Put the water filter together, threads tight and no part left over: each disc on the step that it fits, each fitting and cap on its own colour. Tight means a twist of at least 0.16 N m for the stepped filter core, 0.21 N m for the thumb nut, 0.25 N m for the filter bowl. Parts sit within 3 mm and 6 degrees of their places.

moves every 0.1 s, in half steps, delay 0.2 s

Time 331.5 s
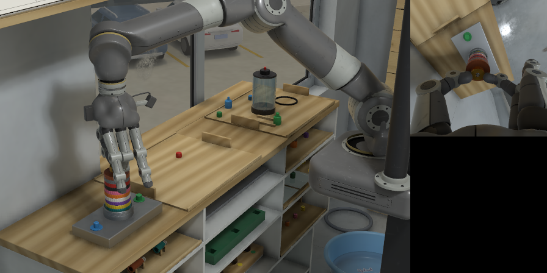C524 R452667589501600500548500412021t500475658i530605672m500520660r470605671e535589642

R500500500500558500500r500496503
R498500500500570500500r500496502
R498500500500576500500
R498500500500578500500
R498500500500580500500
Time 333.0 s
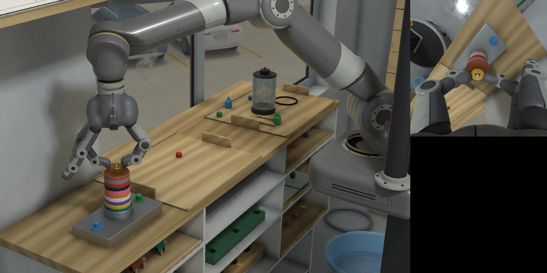C524 R450667590500600500400500503021t500475659i530604673m500519660r470595676e539586633

R500500502500580500500
R500500502500578500500
R500500500500578500500
R500500500500580500500
R502500498500580500500
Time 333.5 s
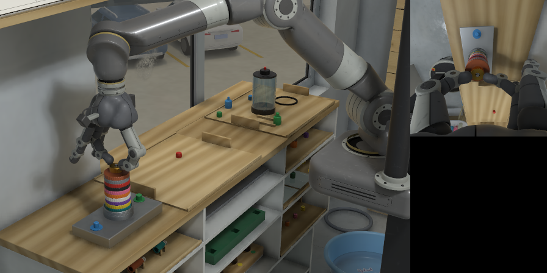C524 R450667591500600499425500567021t500475659i530604673m500519660r470595676e540585630

R502500498500578500500
R500502500500572500500
R500502500500564500500
R500502500502548500500
R500502500502534500500e500502500
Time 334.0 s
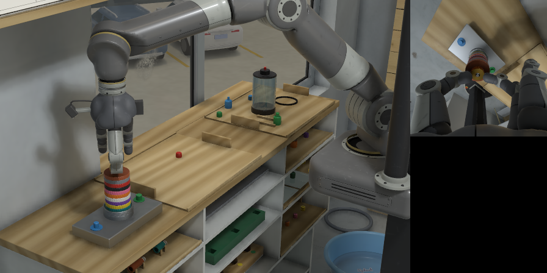C524 R451667592500600499492501600021t500475659i530604673m500519660r470595676e542584626

R498502500500518500500
hold
hold
R500500500500500500500
hold
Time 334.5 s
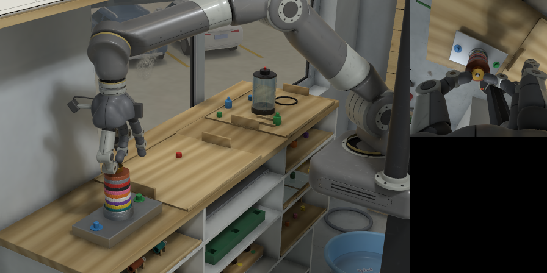C524 R451667592500600500520500598021t500475659i530604673m500519660r470595676e542584626

hold
hold
R500500500500478500500t500506497m500491496
R498502500500452500500t500502499i500501499m500496499
R498502500500428500500t500499500i500501500m500501500
R498502498500410500500t500498500m500502500
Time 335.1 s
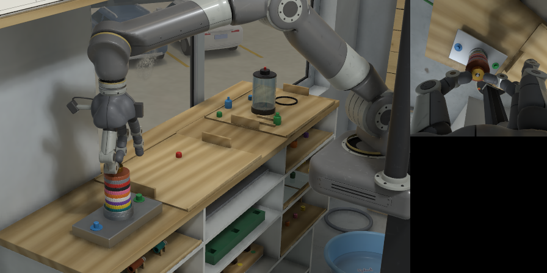C524 R451667592500600500508500600021t500475659i530604673m500519660r470595676e542584626

R498502498500404500500t500496500i500502499m500504500
R498500500500402500500t500495500m500504500
R500498500500402500500t500497500i500501500m500504500r500502499
R500498500498402500500t500499500i500510493m500503500r500515492
R500500500500402500500t500501500i500513491r500517491
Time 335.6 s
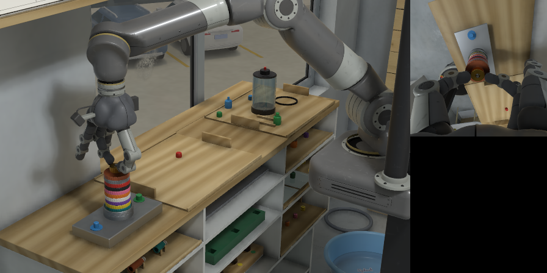C524 R450667591500600500428500570029t500471658i530605672m500523660r470595676e540585630

R500502498500402500500i500511492r500516490
R500500498500400500500i500513490r500515489
R500498500500402500500i500507494r500513490
R500498500500402500500i500507494r500509494
R502500498500402500500r500505496
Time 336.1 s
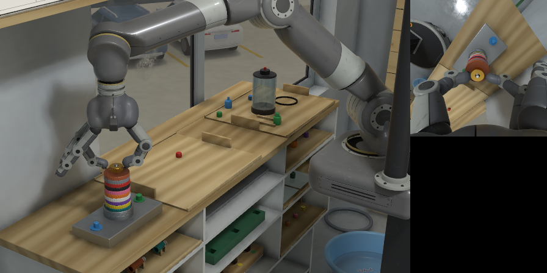C524 R450667590500600499402500480031t500471658i530619662m500526660r470617663e539586634

R502500498500402500500r500502498
R502500498500402500500i500501499
R500500500500402500500
R500500500502402500500e490510517
R502500500500402500500
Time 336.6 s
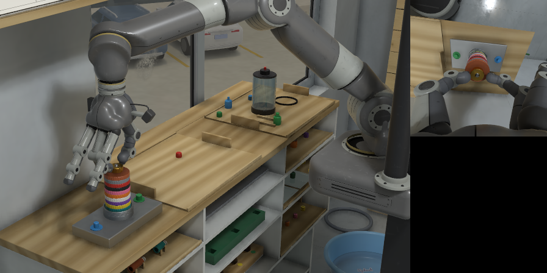C524 R451667589500600499460500408031t500472658i530624658m500526660r470624657e537587638

R502500500500406500500
R500500500500424500500
R500500500500446500500
R500500502500472500500
hold
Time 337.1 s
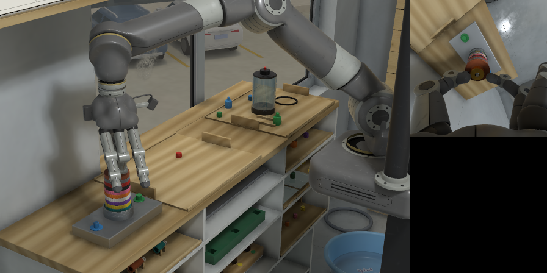C524 R452667589500600500542500409031t500472658i530624657m500526660r470624657e535589642

hold
hold
Rt500509500m500491500
Rt500501499m500498499
Rt500503499i500497502m500495498r500497503
Rt500499500i500500499m500495500r500501500
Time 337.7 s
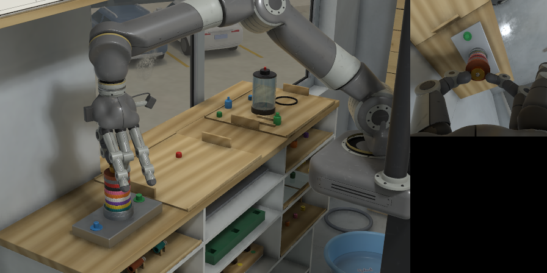C524 R452667589500600500549500413024t500475659i530624657m500522661r470624657e535589642

Rt500499500i500501499m500496501
Rm500496501
Rt500502498i500500501m500498498r500499501
Rt500505498i500495505m500495497r500495504
Rt500507497i500493506m500492495r500493506
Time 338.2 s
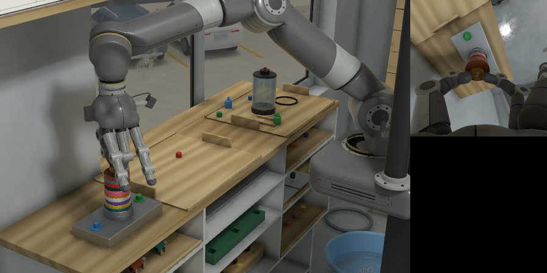C524 R452667589500600500549500413021t500474658i530625657m500518660r470625657e535589642

Ri500492506r500493506
Rt500507497i500492506m500490495r500492506
Ri500492506r500492506
Ri500492505r500492506
Ri500492505r500492505
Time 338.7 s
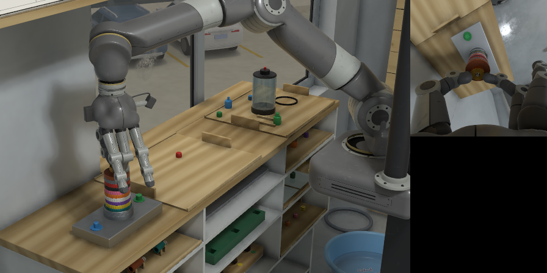C524 R452667589500600500549500413021t500475658i530615665m500519660r470615665e535589642

Ri500492505r500492505
R500500500500508500500i500492505r500493504
R502500500500520500500i500492505r500493504
R502500500500536500500
R500502500500552500500
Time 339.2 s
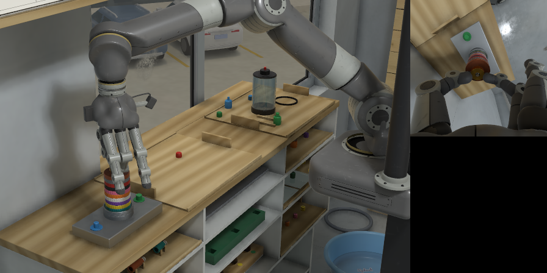C524 R452667589500600500545500411021t500475658i530603673m500519660r470604672e535589642

R500502500500566500500r500497501
R500502502500574500500
R500502502500578500500r500497501
R500502502500580500500r500496501
R500502502500580500500
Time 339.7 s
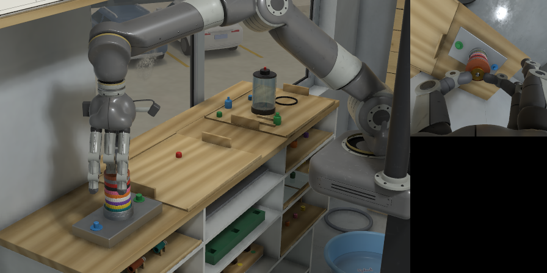C524 R451667589500600500488500401021t500475658i530599675m500519660r470598675e536588639

R500502502500580500500
R500502502500580500500
R500502500498580500500
R500502500498580500500e504498496
R500502500500580500500
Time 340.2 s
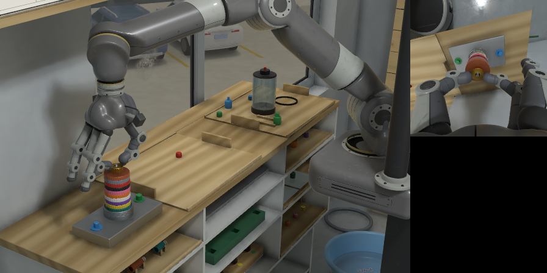C524 R450667590500600500417500444021t500475658i530599675m500519660r470594676e537587636

R500500500500580500500
R500500500500580500500
R500500500500580500500
R500500500500578500500
R500500500500578500500
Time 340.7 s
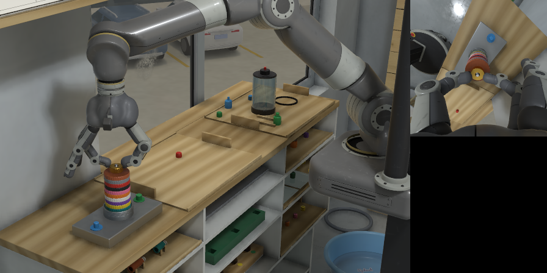C524 R450667591500600499401501511021t500475658i530599675m500519660r470594676e539586633

R500500500500578502500
R500500500500580502500
R500500498500580500500
R500500498500578500500
R500500498500578500500
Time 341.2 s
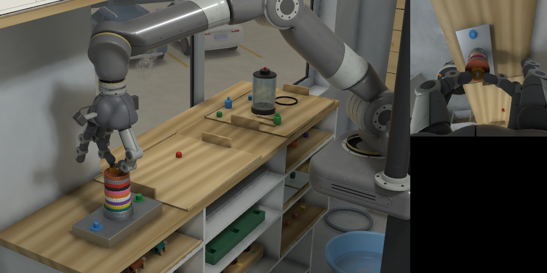C524 R450667591500600499437500578021t500475658i530599675m500519660r470594676e541585630

R500500498500576500500
R500500498500570500500
R500500500500556500500e502498496
R500500500502542500500
R500500502502526500500
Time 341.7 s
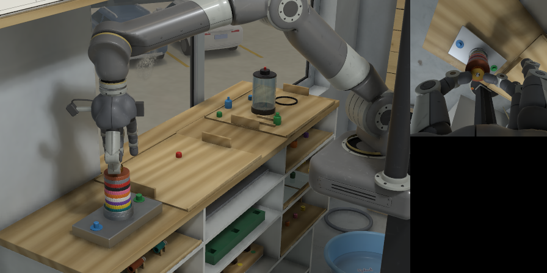C524 R451667592500600499508501600021t500475658i530599675m500519660r470594676e543584626

R500500502500510500500
hold
hold
R498500500500478500500t500504499m500495498
R498500500500454500500t500499500m500499500
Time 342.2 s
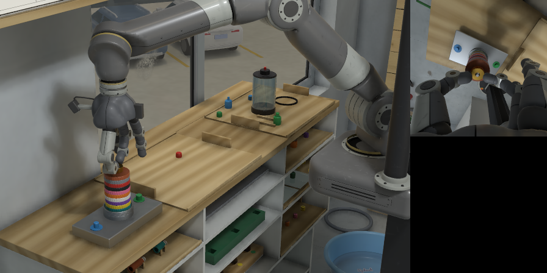C524 R452667592500600500520500598021t500475658i530599675m500519660r470594676e543584626

R498500502500430500500t500498500m500501500
R498502500500410500500t500497500m500503500
R498500500500402500500t500496500m500505500
R500500498500402500500t500496500i500502499m500505500r500502499
R500500498500402500500t500499500i500513492m500504500r500516492
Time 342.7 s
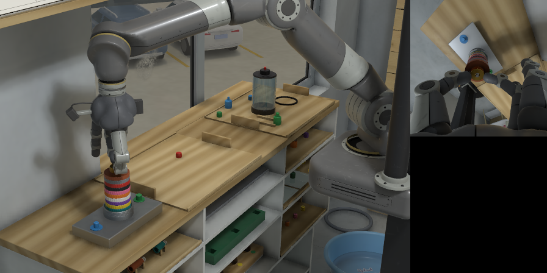C524 R451667592500600500460500591024t500473658i530599675m500521660r470594676e541585628

R500500500500402500500t500501500i500515491r500520489
R500500500500402500500i500515490
R500500498500402500500i500513490r500516489
R500500498500402500500i500510492r500511492
R500500498500402500500i500508493r500509493
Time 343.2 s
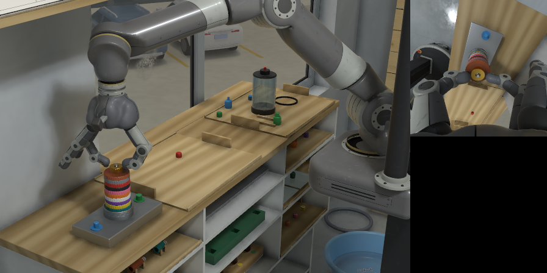C524 R450667590500600500402500519030t500472658i530614666m500525660r470613666e540585632

R500500500500402498500i500505496
R500500500500402498500
R500500500500402500500e490508519
R502498498500402500500
R500500500500402500500
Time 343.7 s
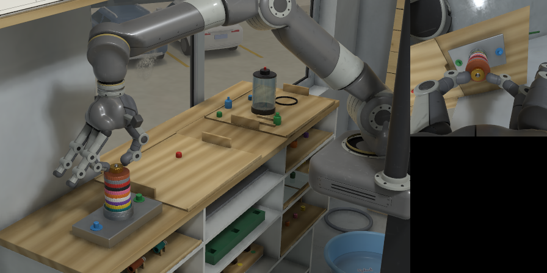C524 R450667589501600500428500430030t500472658i530625657m500525660r470624658e537587636

R502500498500402500500
R502500500500402500500
R502498500500406500500
R502500500500424500500
R502500500500446500500
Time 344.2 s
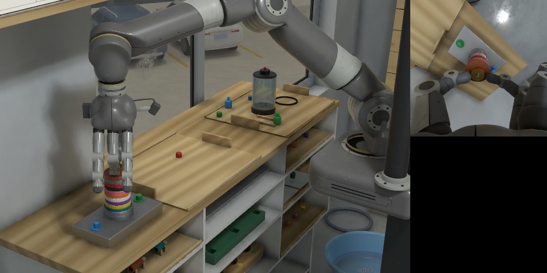C524 R452667589501600500516500401030t500472658i530624657m500525660r470624657e535589640

R502500500500472500500
R500500500500492500500
hold
hold
Rt500504500m500496500
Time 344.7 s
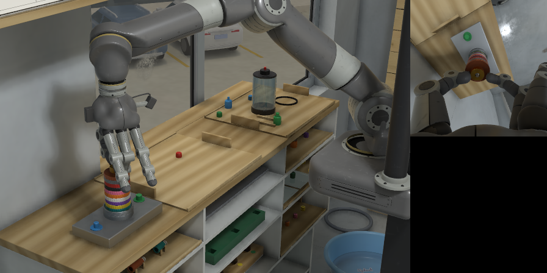C524 R452667589501600500549500413030t500472658i530624657m500525660r470624657e535589642

Rt500508500m500492500
Rt500502499m500497499r500499500
Rt500503498i500496503m500495497r500496503
Rt500505497i500492507m500493496r500493506
Rt500505497i500492507r500492506
Rt500507497i500492506m500492497r500492506
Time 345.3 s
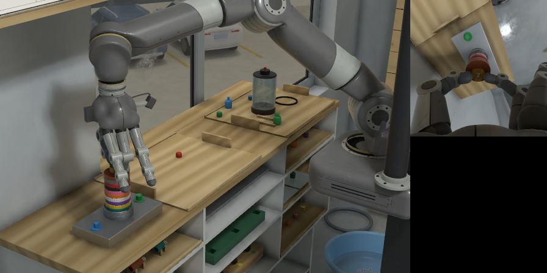C524 R452667589501600500549500413022t500475658i530622659m500520659r470622659e535589642

Ri500492506r500492506
Ri500492505r500492505
Ri500492505m500491496r500492505
Ri500493504r500492505
R502500500500502500500i500492504r500492505
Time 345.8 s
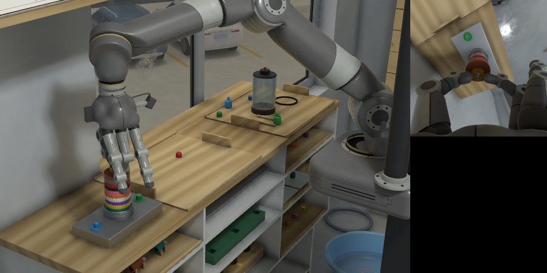C524 R452667589500600500549500413021t500475658i530611668m500520659r470611668e535589642

R500500500500514500500i500493504r500492505
R500500500500528500500i500493503r500494503
R500500500500546500500i500494503
R500500500500560500500
R500500500500570500500i500497501r500497501
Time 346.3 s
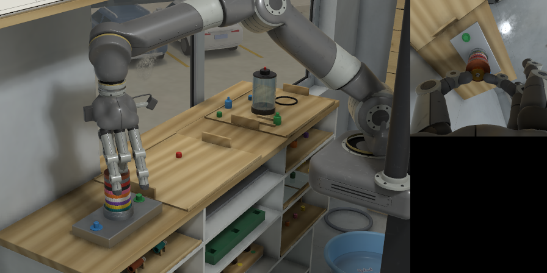C524 R452667589501600500539500408021t500475658i530600674m500520659r470599675e535589641

R500500500500576500500
R500500500500578500500e502498496
R500500502500578500500
R500500502500580500500
R500502500500580500500
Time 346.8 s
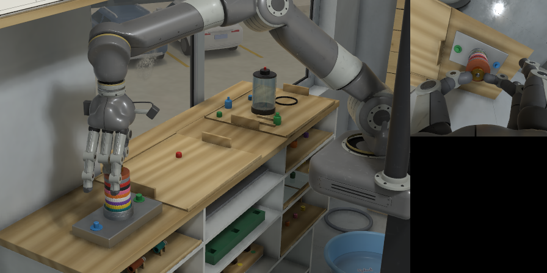C524 R451667589501600500472500404021t500475658i530594676m500520659r470595676e536588639

R500502500500580500500
R500502500500578500500
R500502500500578500500
R500500502500580500500
R500500502500580502500
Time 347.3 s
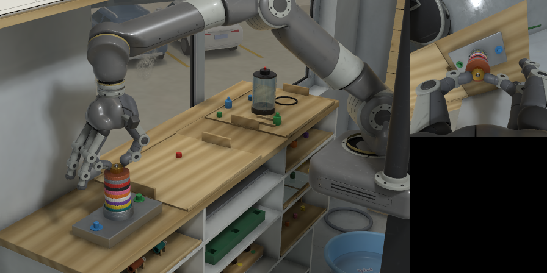C524 R450667590501600500413500451021t500475658i530595676m500520659r470595676e537587636

R500500500500578502500
R500500502500578500500
R500500502500580500500
R502500502500580500500
R502500502500578500500
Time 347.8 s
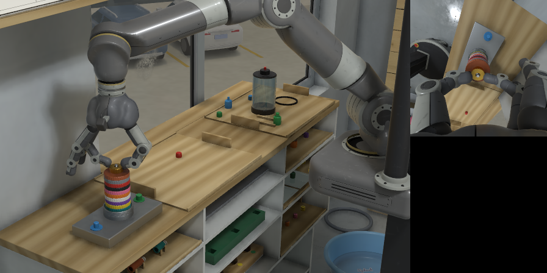C524 R450667591500600499403500526021t500475658i530595676m500520659r470595676e539586632

R500500500500578500500
R500500500500580500500
R502500500500580500500
R502500500500578500500e505498493
R502502500500572500500
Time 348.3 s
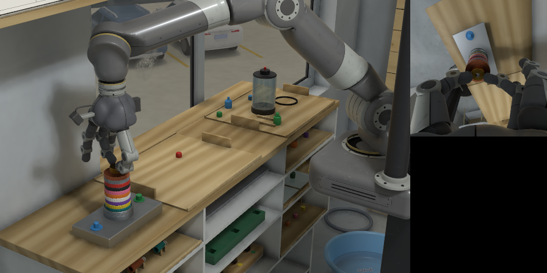C524 R451667591500600499457500590021t500475658i530595676m500520659r470595676e542585628

R500502500500562500500
R500502500500548500500
R500502500500536500500
R500502500500518500500
hold
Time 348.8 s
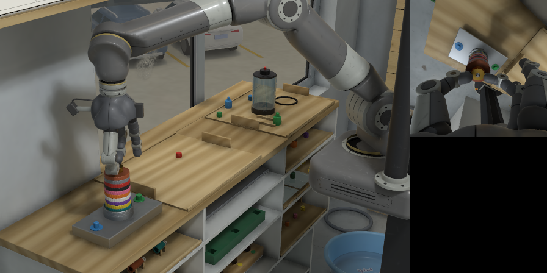C524 R451667591500600500511501599021t500475658i530595676m500520659r470595676e542584626

R500502502500500500500
hold
R500502500500496500500t500505498m500493497
R500502502500478500500t500502499m500498499
R500502502500454500500t500499500m500501500
R498502502500430500500t500498500m500502500
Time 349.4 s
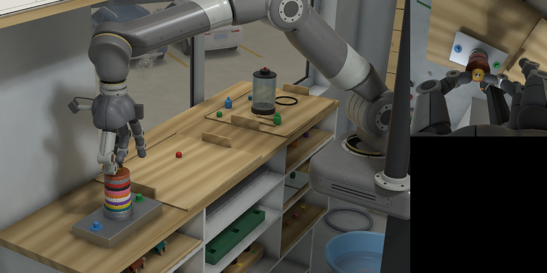C524 R451667591499600500519500598021t500475658i530595676m500520659r470595676e543584626

R498502500500410500500t500496500m500504500
R498500500500402500500t500496500m500504500
R498500500500400500500
R498500500500402500500t500499500i500512494m500502500r500512494
R498500500500402500500i500517491r500519489
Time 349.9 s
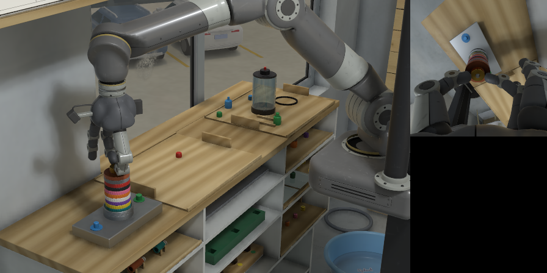C524 R450668591500600499451500587027t500472658i530595676m500523659r470595676e541585629

R498500500500402500500t500501500i500517490r500520488
R500498498500402500500i500516489m500501501r500516489
R502498498500402500500i500513491r500512491
R502500498500402500500i500510493r500508493
R500500500500402500500i500506495
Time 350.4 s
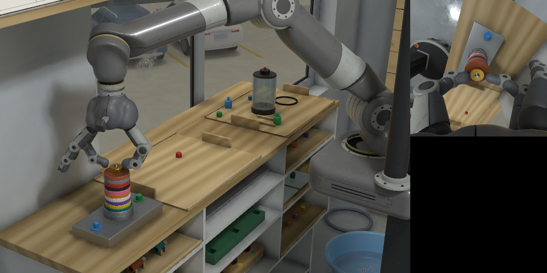C524 R450668590500600499400500509030t500472658i530613666m500525660r470616664e539586633

R500500500500402500500
R500498500500402500500r500502499e490506519
R502500500500402500500i500504496
R500500500500402500500
R502500498500402500500
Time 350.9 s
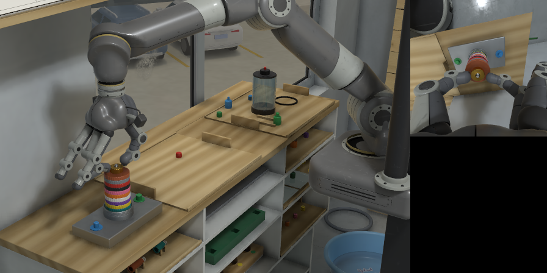C524 R450667589500600500443500418030t500472658i530621660m500526660r470625657e536588639

R502498498500402500500
R502500500500406500500i500503497
R502500500500424500500
R502500500500446500500
R502500500500472500500
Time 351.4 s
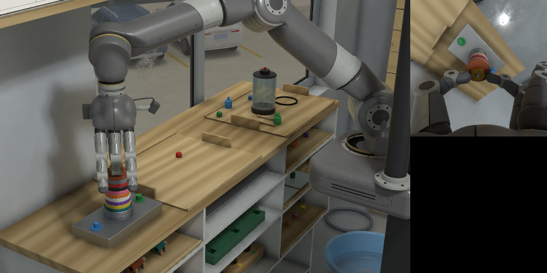C524 R451667589501600500525500403030t500472658i530622660m500526660r470625657e535589641

Ri500503497
hold
hold
Rt500509500i500505496m500491500
Rt500501500m500498499
Rt500503499i500503497m500495498r500497502
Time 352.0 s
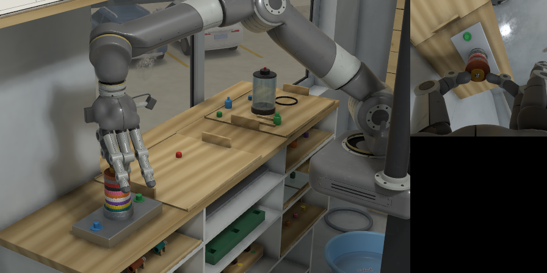C524 R452667589501600500549500413030t500472658i530620662m500525660r470625657e535589642

Ri500499501r500495505
Rt500503498i500497503m500496498r500493506
Ri500497502r500492506
Rt500504498i500496503m500495498r500492506
Rt500505498i500495504r500493505
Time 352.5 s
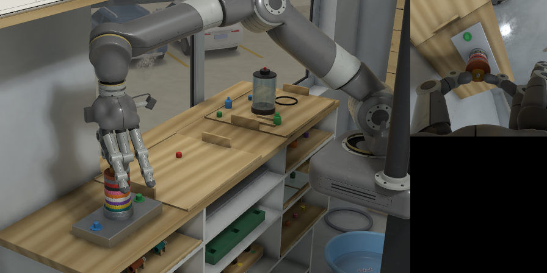C524 R452667589501600500549500413022t500475658i530619662m500520659r470619662e535589642

Ri500492506m500494498r500492505
R500500500500506500500t500506498m500493498r500492505
R500500500500520500500t500507498i500496503m500492497r500492505
R500500500500538500500t500507497i500497502m500491496r500492505
R500502500500552500500i500497502r500492504
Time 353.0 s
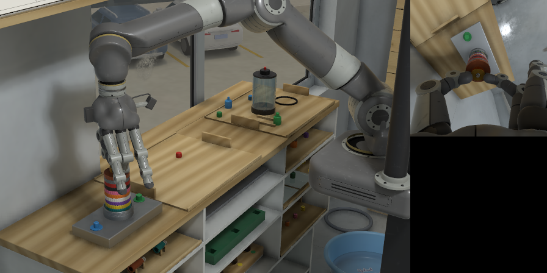C524 R452667589501600500545500411021t500475658i530610669m500520659r470607670e535589642

R500502500500564500500i500498501r500494503
R500502500500574500500i500498501r500495502e501500494
R498502500500578500500i500498501r500496502
R498502498500580500500i500496502
R498502498500580500500
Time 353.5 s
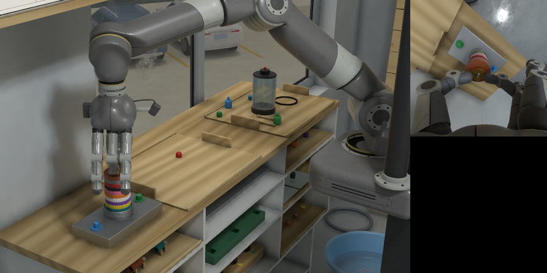C524 R451667589500600500488500401021t500476658i530607671m500520659r470597675e536588640

R498502500500580500500i500496502
R498502500500580500500i500496502
R500502500500578500500
R500502500500578500500i500496502
R498502498500580500500
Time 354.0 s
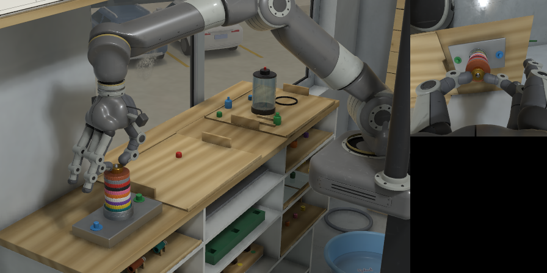C524 R450667589500600500426500432021t500475658i530602673m500520659r470595676e537588637

R498502498500580500500
R500502500500580500500i500497501
R500502500500578502500
R498502500500578502500
R498502500500580500500i500498500e501498494
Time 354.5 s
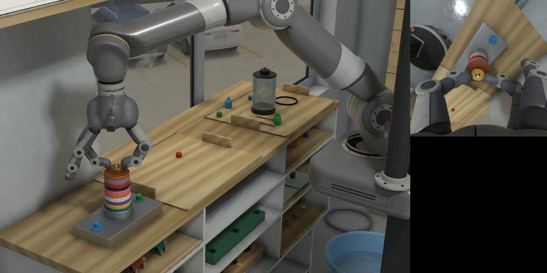C524 R450667590501600500400501504021t500475658i530598675m500520659r470595676e538587633

R498502500500580500500
R498502500500580500500
R498502500500578500500
R498502500500578500500
R500502502500580500500
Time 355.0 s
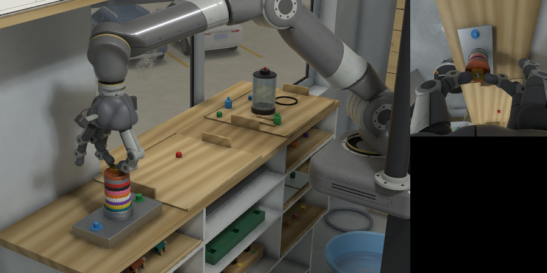C524 R450668591500600499431500573021t500475658i530594676m500520659r470595676e540585630

R500502502500576500500
R500502500502568500500
R500502500502558500500
R500502500500544500500
R500502502500526502500
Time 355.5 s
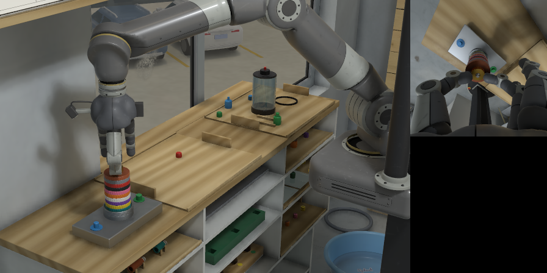C524 R451668591500600500503500600021t500476658i530594676m500520659r470595676e542584626

hold
hold
hold
R498502502500478500500t500504498m500495498
R498502502500454500500t500501500m500499500
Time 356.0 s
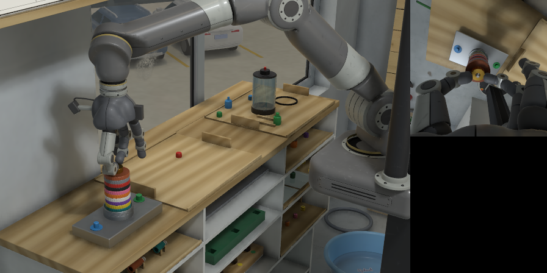C524 R451668591499600500520500598021t500476658i530594676m500520659r470595676e543584626

R498502502500428500500t500498500m500501500
R496504500500408500500t500497500m500503500
R496502500500402500500t500496500m500504500
R496500500500400500500i500502499m500504500r500502499
R498500502500400500500t500498500i500504498r500504498
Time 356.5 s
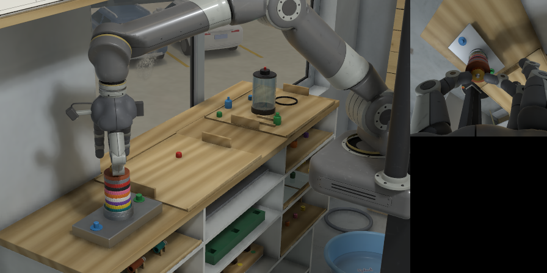C524 R450668591499600500469500595023t500474658i530594676m500521659r470595676e541584628

R498500500500402500500m500501500
R498500500500402500500
R500500498500402500500i500501500
R500498498500402500500e490510519
R500498498500402500500
